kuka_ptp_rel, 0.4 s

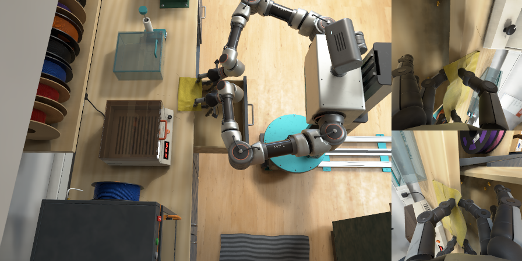R joints 94 29 -102 108 -144 72 90, 652 -90 883, 80 5 -60, -60 -3 -80, 0, tips 0 -10 144, 23 78 145, 0 5 145, -23 77 145. L joints 87 21 -93 103 -146 84 90, 653 53 885, 79 5 -61, 60 4 80, 0, tips 0 10 143, 23 -87 141, 0 -5 143, -23 -85 142. Torso joints 597. Base. Camera 502 708 2313, 9 -34 -94, -99 -9 -7

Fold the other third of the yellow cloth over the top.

L: SET_index({index_x 0.0, index_y 1.1, index_z -0.3})
L: SET_ring({ring_x 0.0, ring_y 4.9, ring_z 1.5})
